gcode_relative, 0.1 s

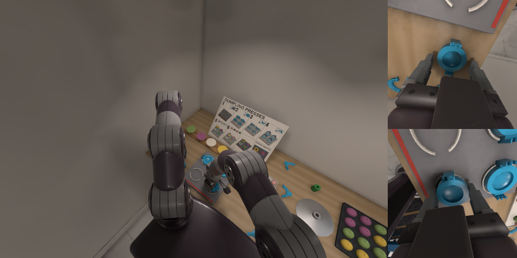R 306 176 55, 8 0 -100, 100 0 8, 67. L 294 418 41, 0 -1 -100, -100 -4 0, 81. Base. Camera 2 55 881, 50 42 -76, 65 -76 0

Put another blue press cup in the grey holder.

T1 G91 G1 X-1.7 Y-0.1 Z-1.5 A0.0 B0.0 C0.0 S55.8
T2 G91 G1 X-0.2 Y0.0 Z-4.0
